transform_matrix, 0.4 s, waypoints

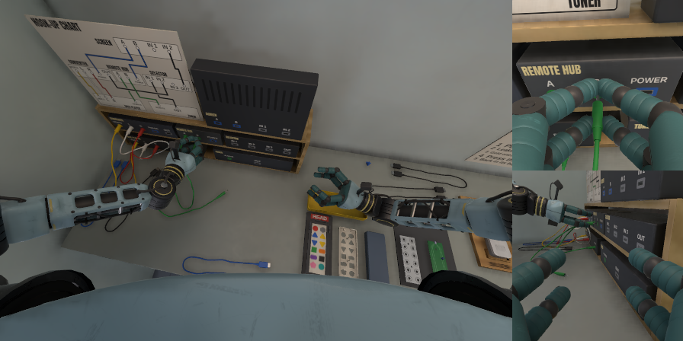R 407 -186 944, 41 91 9, 91 -41 0, 50, tips 19 -33 131, 19 33 131, -19 33 131, -19 -33 131. L 543 208 954, 94 -18 -29, -20 -98 -5, 0, tips 19 6 130, 19 -6 130, -19 -8 131, -19 9 131. Base. Head 0 60. Camera 120 0 1519, 49 0 -87, 0 -100 0
right matrix: -0.032 0.912 0.409 0.407 -0.082 -0.410 0.908 -0.186 0.996 -0.004 0.088 0.944; gripper: 0.050; thumb: 0.019 -0.033 0.131; index: 0.019 0.033 0.131; middle: -0.019 0.033 0.131; ring: -0.019 -0.033 0.131
left matrix: 0.275 -0.204 0.940 0.543 -0.104 -0.978 -0.182 0.208 0.956 -0.048 -0.290 0.954; gripper: 0.000; thumb: 0.019 0.006 0.130; index: 0.019 -0.006 0.130; middle: -0.019 -0.008 0.131; ring: -0.019 0.009 0.131
base: 0.000 0.000 0.000
head: 0.001 1.052

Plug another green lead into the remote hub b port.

right gripper: 0.049; thumb: 0.019 -0.033 0.132; middle: -0.019 0.034 0.131
left matrix: 0.285 -0.195 0.938 0.543 -0.102 -0.980 -0.173 0.206 0.953 -0.046 -0.299 0.951; thumb: 0.019 0.002 0.129; index: 0.019 0.000 0.128; middle: -0.019 0.000 0.128; ring: -0.019 0.000 0.127
base: 0.000 0.000 0.001
